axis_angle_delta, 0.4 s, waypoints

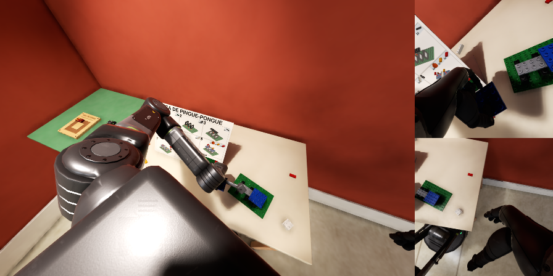R 332 -330 308, -57 29 -77, 82 8 -57, 96, tips 15 -12 123, 21 106 124, 4 106 125, -13 107 122, -28 104 102. L 268 158 95, -10 -3 -99, -95 -29 11, 24, tips 16 -20 107, 17 -72 107, 6 -45 63, -10 -42 56, -22 -42 51. Base. Head 40 52. Camera 48 47 722, 47 40 -79, 64 -77 0

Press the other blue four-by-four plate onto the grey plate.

right position: 0.0 0.0 0.0; rotation: 0.20 0.98 -0.03 0.1
left position: 4.3 -5.3 -0.3; rotation: -0.08 -0.01 -1.00 11.8; gripper: 0.9; thumb: 0.0 -0.9 -0.3; index: 0.1 0.9 -0.3; middle: 0.0 0.0 0.0; ring: 0.0 0.0 0.0; little: 0.0 0.0 0.0
base: 0.0 0.0 0.0
